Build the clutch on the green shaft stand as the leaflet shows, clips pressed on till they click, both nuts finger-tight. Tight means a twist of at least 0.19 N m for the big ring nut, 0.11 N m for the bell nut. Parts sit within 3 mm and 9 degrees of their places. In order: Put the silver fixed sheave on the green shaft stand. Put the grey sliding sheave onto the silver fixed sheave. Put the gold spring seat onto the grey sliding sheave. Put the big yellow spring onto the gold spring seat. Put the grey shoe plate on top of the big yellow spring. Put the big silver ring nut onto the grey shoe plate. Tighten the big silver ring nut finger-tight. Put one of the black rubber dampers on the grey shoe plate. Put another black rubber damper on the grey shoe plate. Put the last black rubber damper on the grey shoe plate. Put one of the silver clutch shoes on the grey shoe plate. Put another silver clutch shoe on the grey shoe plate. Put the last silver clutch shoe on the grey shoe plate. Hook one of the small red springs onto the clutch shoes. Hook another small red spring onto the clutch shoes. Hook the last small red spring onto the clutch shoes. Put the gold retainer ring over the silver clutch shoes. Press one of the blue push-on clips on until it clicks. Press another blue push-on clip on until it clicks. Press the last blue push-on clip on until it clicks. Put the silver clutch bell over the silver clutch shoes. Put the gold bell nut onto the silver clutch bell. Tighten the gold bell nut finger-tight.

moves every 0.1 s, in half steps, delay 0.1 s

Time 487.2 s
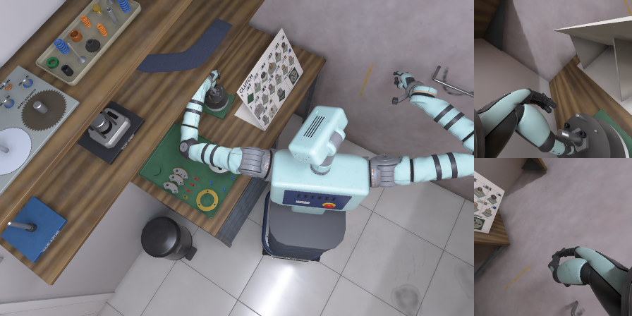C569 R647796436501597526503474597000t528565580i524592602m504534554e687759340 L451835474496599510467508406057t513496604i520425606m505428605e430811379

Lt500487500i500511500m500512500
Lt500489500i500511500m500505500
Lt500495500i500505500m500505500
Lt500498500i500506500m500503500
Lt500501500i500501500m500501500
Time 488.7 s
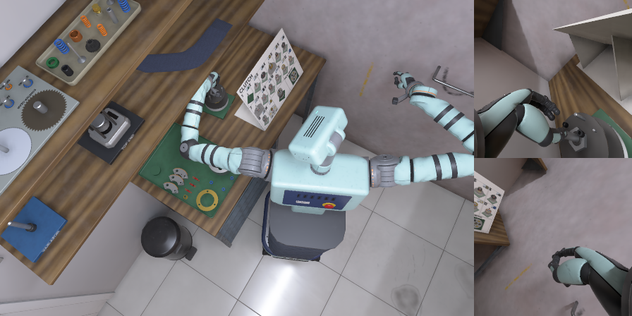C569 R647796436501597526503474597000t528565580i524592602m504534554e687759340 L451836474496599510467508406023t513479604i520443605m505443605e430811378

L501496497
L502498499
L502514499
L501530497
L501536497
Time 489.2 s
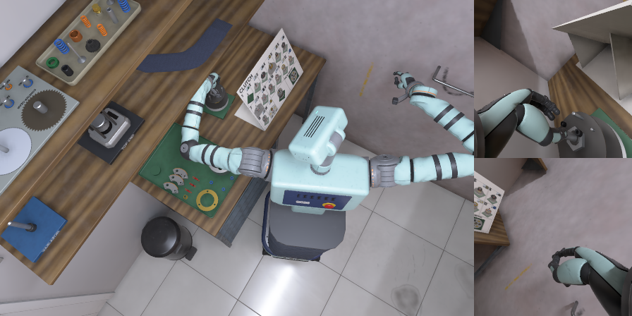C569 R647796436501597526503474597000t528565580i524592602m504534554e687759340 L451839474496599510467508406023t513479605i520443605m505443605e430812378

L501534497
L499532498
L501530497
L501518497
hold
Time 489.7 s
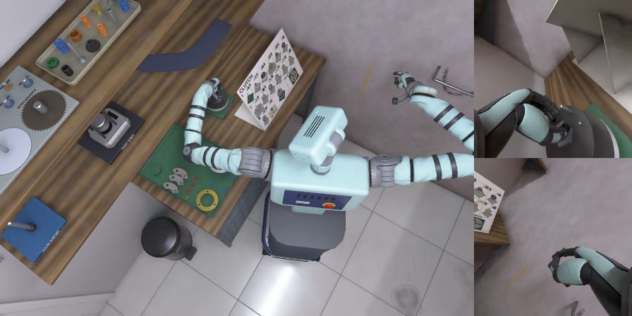C569 R647796436501597526503474597000t528565580i524592602m504534554e687759340 L451849474496599510467508406023t513479605i520443605m505443605e432818377

hold
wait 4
L502494499
hold
hold
hold
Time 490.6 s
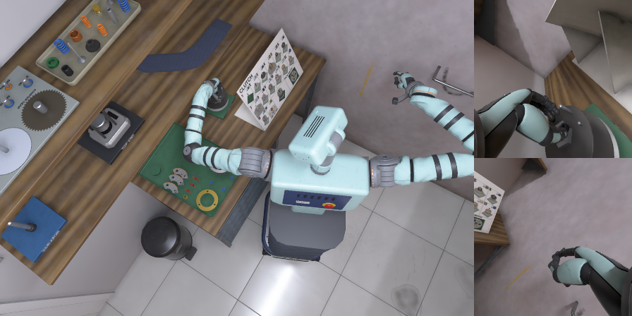C569 R647796436501597526503474597000t528565580i524592602m504534554e687759340 L451849474496599510467508406023t513479605i520443605m505443605e432818377

L499502496
L498506494499502503500
L499508496
L501510497500502500500
L499510498
L499510498
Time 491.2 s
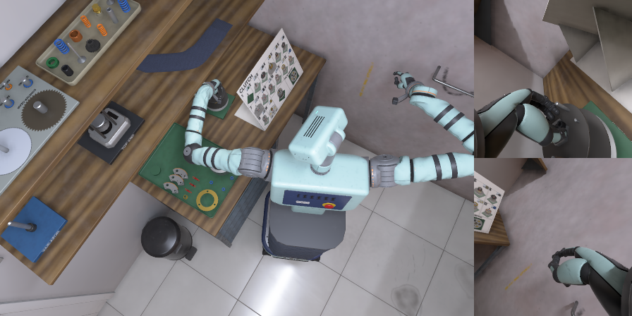C569 R647796436501597526503474597000t528565580i524592602m504534554e687759340 L451851473496599510465508407023t513479605i520443605m505443605e433819376

hold
L501500497
Lt500497500i500502500m500502500
L501496497t500494500i500505500m500504500
hold
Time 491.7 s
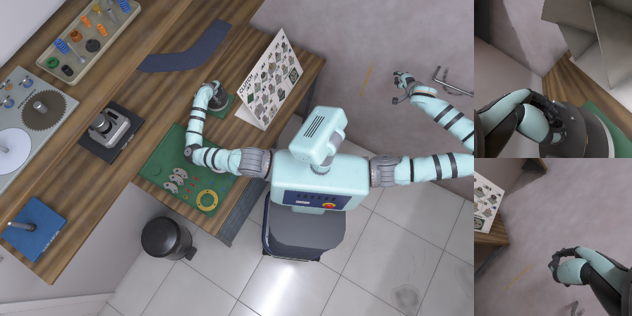C569 R647796436501597526503474597000t528565580i524592602m504534554e687759340 L451853473496599510465508407021t513477605i520443605m505444605e433820376

Lt500495500i500505500m500504500
Lt500495500i500505500m500504501
Lt500496500i500505500m500504501
Lt500495500i500505500m500505500
Li500505500m500506500
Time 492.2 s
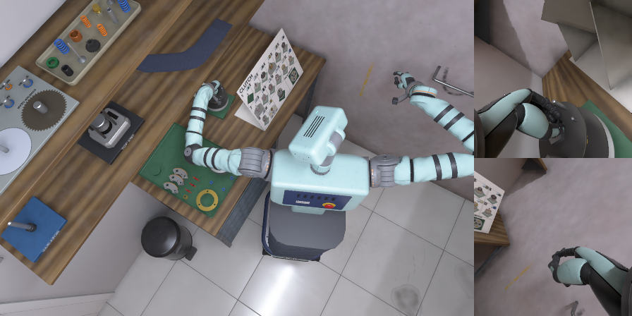C569 R647796436501597526503474597000t528565580i524592602m504534554e687759340 L451853473496599510465508407008t513470605i520451606m505449606e433820376

Lt500499500i500503500m500501500
Lt500495498i499502499m500503498
Lt501490496i499503498m500504497
Lt501487495i499504498m500506497
hold
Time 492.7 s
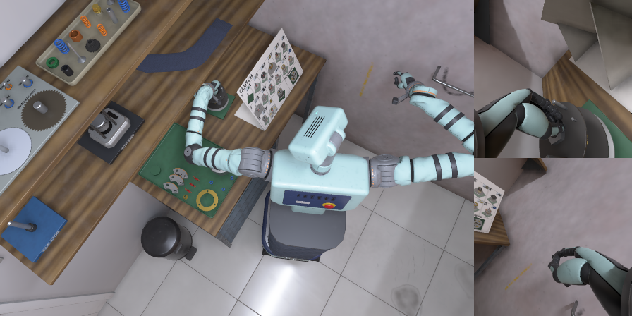C569 R647796436501597526503474597000t528565580i524592602m504534554e687759340 L451853473496599510465508407004t513469604i520453605m505451605e433820376

Lt500490496
hold
Lt500490497
L501488497
L502476496
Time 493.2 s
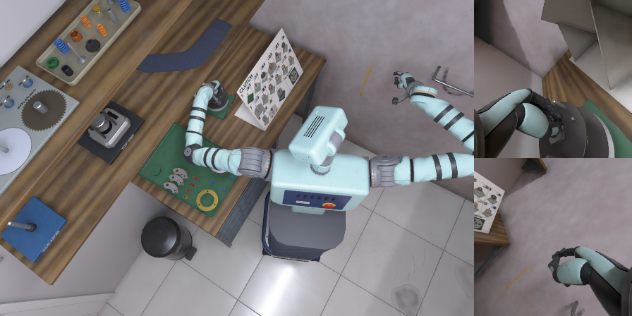C569 R647796436501597526503474597000t528565580i524592602m504534554e687759340 L451853473496599510465508407004t513468604i520453605m506451606e433819376

L503464498e496490505
L505460497500504500500
L506470494497516499500
L507482493494530499500
L508492490493540500500
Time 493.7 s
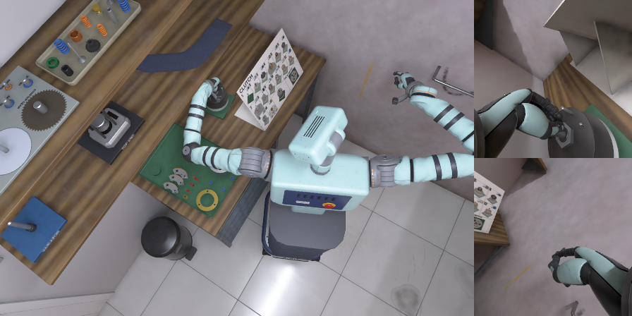C569 R647796436501597526503474597000t528565580i524592602m504534554e687759340 L452845473496600509457507410004t513468604i520453605m506451606e431815378

L508496490493544500500
L506496491493544500500
L509496492494544499500
L509496492493544500500
L508498490493542500500
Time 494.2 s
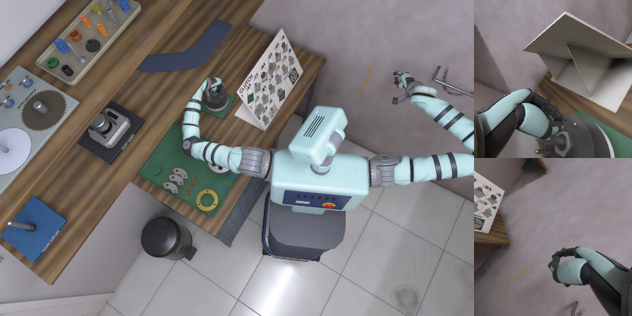C569 R647796436501597526503474597000t528565580i524592602m504534554e687759340 L454845470499600504425502434004t513468604i520453605m506451606e433813385

L507506493494534499500
L506518494494522499500
L502530496497510499500
L501532497
L501520497501500502500
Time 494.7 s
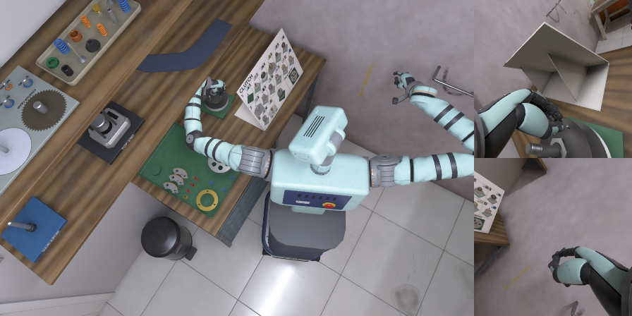C569 R647796436501597526503474597000t528565580i524592602m504534554e687759340 L455850469500600500412500453004t513468604i520453605m506451606e436815389

hold
L501498497
hold
hold
hold
L499496496
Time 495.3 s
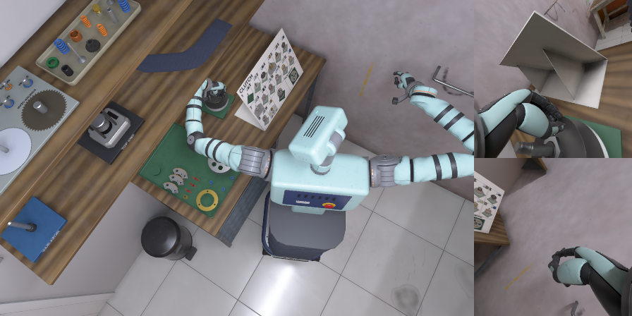C569 R647796436501597526503474597000t528565580i524592602m504534554e687759340 L455852469499600500412499453004t513468604i520453605m506451606e436816389

hold
L501498497
L501502497499500498500
L501506497
hold
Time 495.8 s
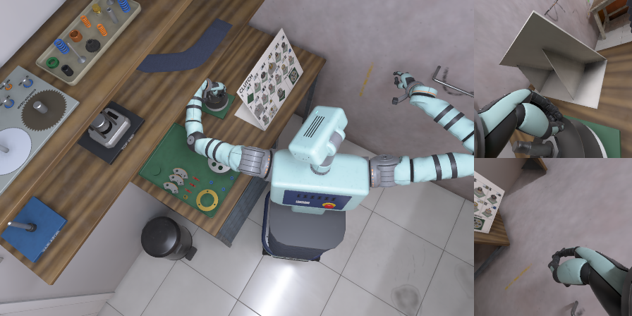C569 R647796436501597526503474597000t528565580i524592602m504534554e687759340 L455853469500600499412500453004t513468604i520453605m506451606e437816389

hold
hold
L502504499
L501512497
L501508497
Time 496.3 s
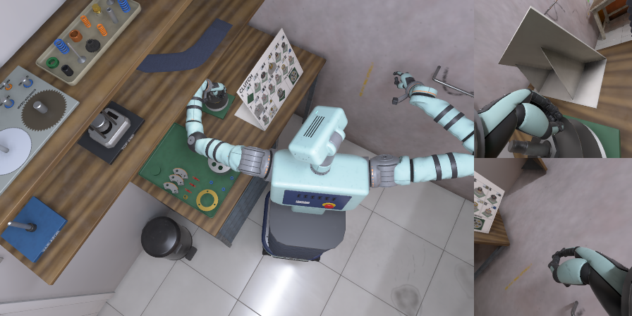C569 R647796436501597526503474597000t528565580i524592602m504534554e687759340 L455855469500600499412500453004t513468604i520453605m506451606e437816389

hold
hold
Lt500495498i499502499m500503498
Lt500499500i500499500m500501500
Lt500501500m500499500
Lt500501500i500498500m500498500
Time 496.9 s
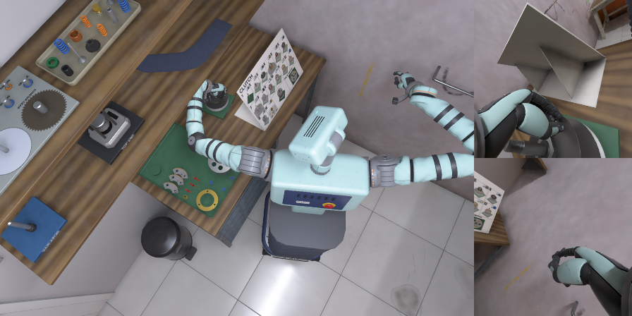C569 R647796436501597526503474597000t528565580i524592602m504534554e687759340 L455855469500600499412500453005t513469605i520453605m506451605e437817388

Lt500502500i500498500m500497500
Lt500503500i500497500m500497500
Lt500508500i500493500m500493500
Lt500509500m500493500
Lt499509500m500493500
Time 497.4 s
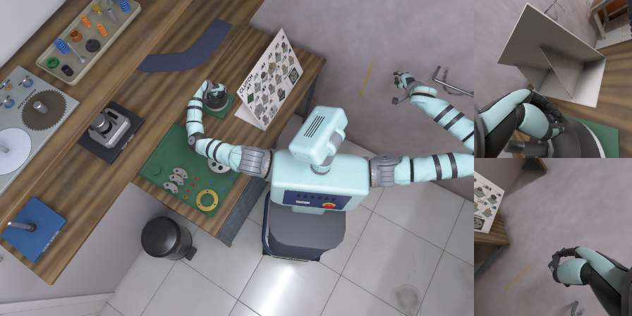C569 R647796436501597526503474597000t528565580i524592602m504534554e687759340 L455855469500600499412500453015t513473604i520447605m506445605e437817389

hold
L498484494t499504500
L493458486t500501500m499500500
L480456463496496498500t500505500i500493500m500496500
L462484432492492496500t500506500i500491500m500494500e470490441
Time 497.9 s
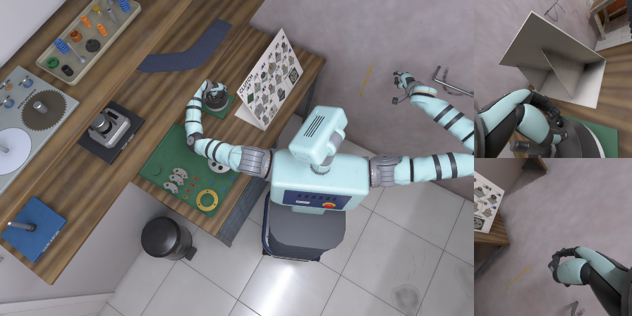C569 R647796436501597526503474597000t528565580i524592602m504534554e687759340 L454850467500600499412500453026t512481604i520444605m505440605e434814385

L450510411490490492500m500495500
L446522404487488492500
L447524406488488493500
L447524406488488493500
L448524405487488494500
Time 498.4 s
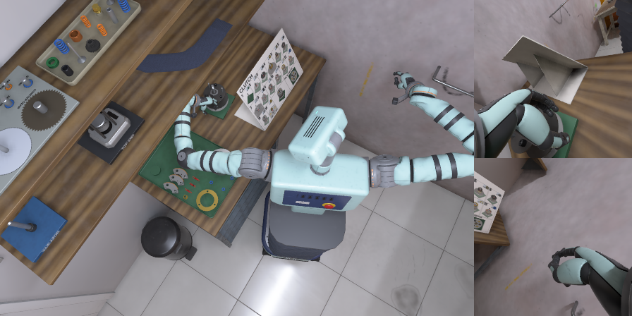C569 R647796436501597526503474597000t528565580i524592602m504534554e687759340 L440854443507599491417500444039t512486604i520435605m505435605e426812362

L448526405487490494500
L448526405488490493500
L447524403488488493500
L446524404486488493500e504500442
L446526404486488493500e506498448
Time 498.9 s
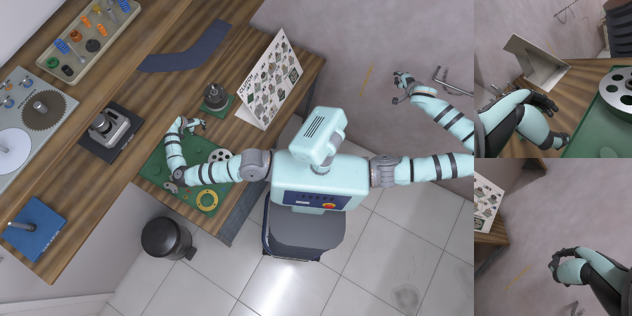C569 R647796436501597526503474597000t528565580i524592602m504534554e687760340 L426861417514597481424499435039t512486604i520435605m505435605e425811344

L448526405487488494500e505494453
L448524405488490493500
L447524403488490493500
L446524404487488494500
L453530416488490496500
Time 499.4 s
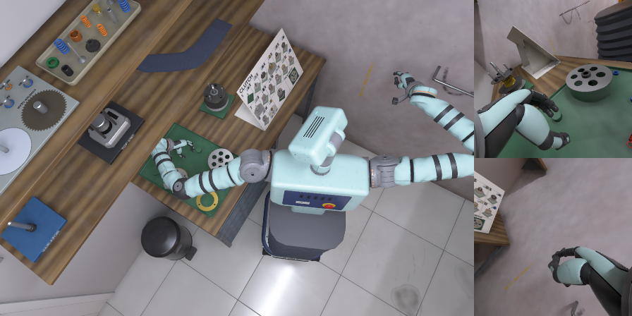C569 R647796436501597526503474597000t528565580i524592602m504534554e687759340 L411868391523593473432496427039t512486604i520435605m505435605e427810333

L466536434491492497500
L479530458
L491514482
L498502494498500501500
hold
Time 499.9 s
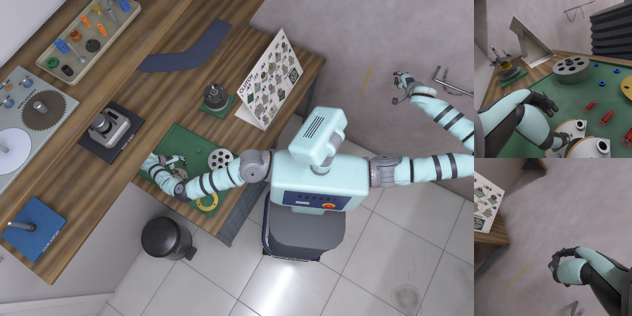C569 R647796436501597526503474597000t528565580i524592602m504534554e687759340 L404875379527591469435494424039t512486604i520435605m505435605e428812333

hold
L501510497
L502524496
L502522499
L500514500
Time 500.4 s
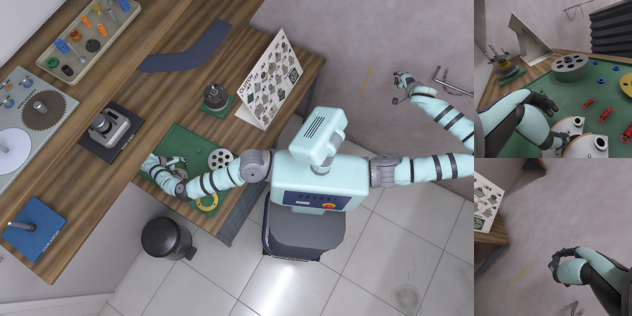C569 R647796436501597526503474597000t528565580i524592602m504534554e687760340 L404879379527591469435493424039t512486604i520435605m505435605e428814335

L503510501
L504508502
hold
Lt499496500i500503500m500502500
L499504496500500500500t499490500i500505500m500505500
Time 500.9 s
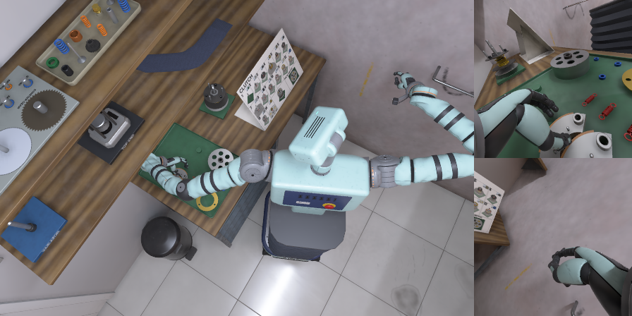C569 R647796436501597526503474597000t528565580i524592602m504534554e687760340 L404881379526591469435493424041t514489604i520435605m505435605e428815336

L497504492t499488500i500505500
L500504493i500505500m500505500
Lt498496500i500505500m500505500
Lt498500500i500502500m500502500
Lt498494498i499502499m500502499
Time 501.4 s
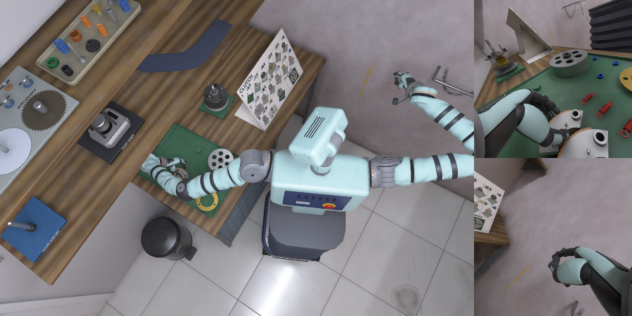C569 R647796436501597526503474597000t528565580i524592602m504534554e687760340 L404881378526591468435492424028t515482605i520442605m505442605e428815336

hold
Lt499491498
L500496500t499491499
L503478505500496500500t499490499i500503500m500502500
L507460514500492500500t499490498i500505499m500504499
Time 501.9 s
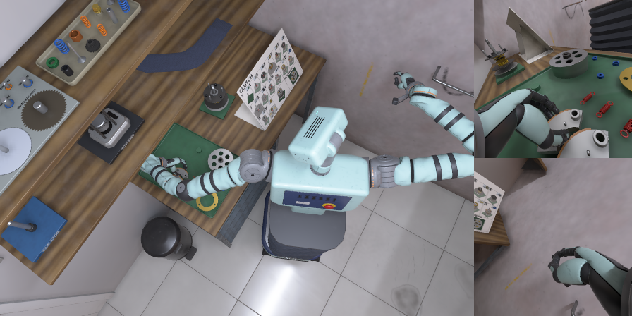C569 R647796436501597526503474597000t528565580i524592602m504534554e687760340 L404881379526591469436492424027t514481604i520442605m505442605e428814334

L511460534502480499500t499493498i500504499
L516470552502470499500t500494499i500505499m500504499
L518476560500464500500t499504502i500498501m500499501
L518480560500464500500t500500501i500499501m500500501
L518480560502464499500t501492498i499504500m500505499
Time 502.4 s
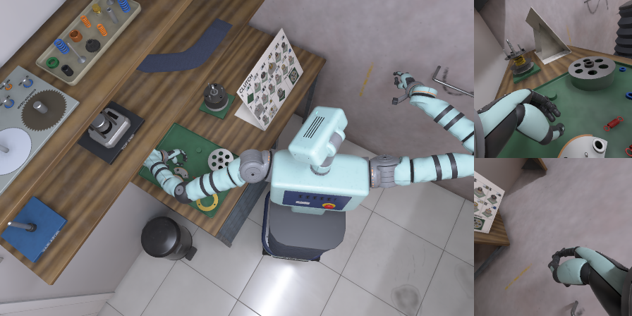C569 R647796436501597526503474597000t528565580i524592602m504534554e687760340 L408873391533591475456492411015t513473603i520446604m505446604e428812331

L519480562503462501500t500503501i500499501m500499501
L520480559503462501500
L520480559502462499500t499508502
L519480562502464499500
L519480562501464502500
